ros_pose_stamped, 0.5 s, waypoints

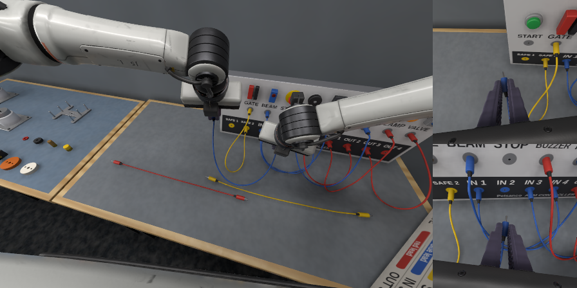R 502 -169 99, 51 -19 -84, -34 -94 0, 11. L 529 55 194, 53 4 -85, 6 -100 -1, 11. Base. Head 6 50. Camera 147 8 507, 65 7 -76, 10 -99 0
right_pose: {position: {x: 0.5020, y: -0.1690, z: 0.0991}, orientation: {x: 0.944, y: -0.165, z: 0.280, w: 0.050}}
right_gripper: {position: 0.0111}
left_pose: {position: {x: 0.5293, y: 0.0546, z: 0.1944}, orientation: {x: -0.960, y: -0.025, z: -0.277, w: 0.013}}
left_gripper: {position: 0.0111}
base: {forward: 0.0000, left: 0.0000, turn_left: 0.000}
head: {pan: 0.101, tilt: 0.864}

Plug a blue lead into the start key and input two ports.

right_pose: {position: {x: 0.5612, y: -0.1902, z: 0.0671}, orientation: {x: 0.956, y: -0.076, z: 0.282, w: 0.024}}
right_gripper: {position: 0.0005}
left_pose: {position: {x: 0.5908, y: 0.0000, z: 0.1608}, orientation: {x: -0.957, y: 0.074, z: -0.279, w: -0.021}}
left_gripper: {position: 0.0000}
base: {forward: 0.0001, left: 0.0000, turn_left: 0.000}
